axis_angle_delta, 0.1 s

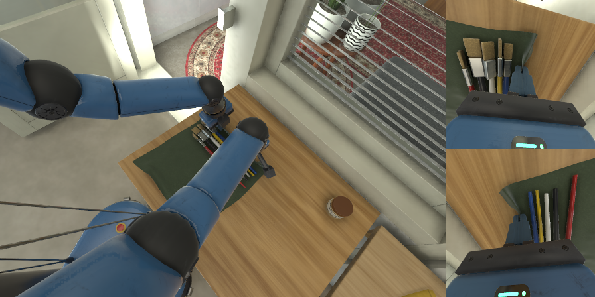R 602 -75 19, 26 0 -96, -96 0 -26, 2. L 600 77 20, 27 -1 -96, 96 -1 27, 2. Base. Camera 293 -200 679, 35 27 -90, 76 -65 9

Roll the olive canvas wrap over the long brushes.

right position: 0.3 0.0 -0.1; rotation: -0.35 -0.93 0.08 0.8; gripper: 0.0
left position: 0.3 0.0 0.0; rotation: 0.46 -0.56 0.69 0.7; gripper: 0.0
